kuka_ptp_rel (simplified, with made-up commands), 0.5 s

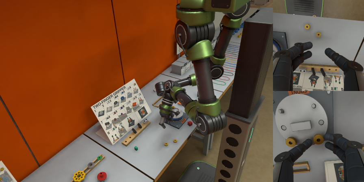R joints -42 5 73 -28 -106 -47, 375 -21 885, 0 1 -100, 4 100 1, 27, tips 0 -22 146, 12 21 147, -12 21 147. L joints -30 -30 122 -36 -110 -67, 242 200 991, 0 0 -100, 0 100 0, 27, tips 0 23 145, 12 -21 146, -12 -22 147. Torso joints 844. Base. Camera -292 983 1883, 57 -60 -56, -76 -64 -10

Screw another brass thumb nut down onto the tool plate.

R: PTP_REL {A1 -1.38, A2 -7.68, A3 6.98, A4 -7.52, A5 28.02, A6 -34.69}
R: GRIP(26.6)
L: PTP_REL {A1 0.18, A2 0.03, A3 -0.04, A4 -0.02, A5 0.11, A6 -0.15}
L: GRIP(27.2)
